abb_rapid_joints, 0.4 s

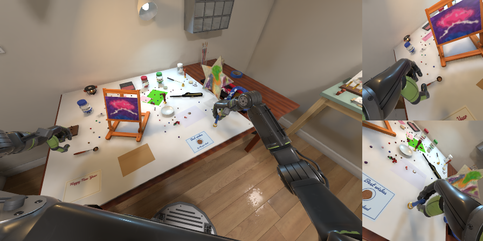R joints 49 21 -37 80 49 -73 -12, 600 -108 97, 4 -1 -100, 73 68 2, 6, tips 15 34 124, 24 56 125, 6 55 126, -10 43 56, -22 42 51. L joints 35 125 -74 123 49 -14 75, 286 532 138, 9 -9 -99, -89 -46 -4, 11, tips 17 -28 107, 17 -66 108, 6 -43 74, -10 -40 66, -21 -40 59. Torso joints 387. Base. Head 10 48. Camera 99 16 592, 66 11 -74, 17 -98 0
T_ROB_R: MoveAbsJ [49.3,21.2,-36.6,80.0,49.1,-72.7,-12.0], vmax, fine, tool0;
T_ROB_R: g_MoveTo 6.5;
T_ROB_R: Set_thumb [14.6,33.9,124.3];
T_ROB_R: Set_index [23.5,55.9,125.2];
T_ROB_R: Set_middle [5.6,54.9,125.7];
T_ROB_R: Set_ring [-10.2,42.9,56.2];
T_ROB_R: Set_little [-21.8,41.5,50.6];
T_ROB_L: MoveAbsJ [34.7,125.0,-74.5,123.2,48.6,-14.4,74.7], vmax, fine, tool0;
T_ROB_L: g_MoveTo 11.4;
T_ROB_L: Set_thumb [17.4,-28.3,106.8];
T_ROB_L: Set_index [17.3,-66.2,107.9];
T_ROB_L: Set_middle [6.3,-43.1,73.8];
T_ROB_L: Set_ring [-10.2,-40.3,65.6];
T_ROB_L: Set_little [-21.3,-39.5,59.4];
Set_torso [386.7];
Set_base [0.0,0.0,0.0];
Set_head [9.9,48.0];

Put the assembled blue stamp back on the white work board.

T_ROB_R: MoveAbsJ [48.8,21.1,-36.8,79.7,48.8,-71.8,-12.3], vmax, fine, tool0;
T_ROB_R: g_MoveTo 0.0;
T_ROB_R: Set_thumb [16.1,44.9,121.3];
T_ROB_R: Set_index [21.9,48.6,122.3];
T_ROB_R: Set_middle [5.6,50.5,123.8];
T_ROB_R: Set_ring [-10.5,42.3,56.0];
T_ROB_R: Set_little [-21.1,40.8,51.3];
T_ROB_L: Set_thumb [17.3,-28.2,106.8];
T_ROB_L: Set_index [17.1,-66.8,107.1];
T_ROB_L: Set_middle [6.3,-43.2,74.0];
T_ROB_L: Set_ring [-10.3,-40.2,65.6];
T_ROB_L: Set_little [-21.8,-39.6,58.9];
Set_head [9.9,47.9];
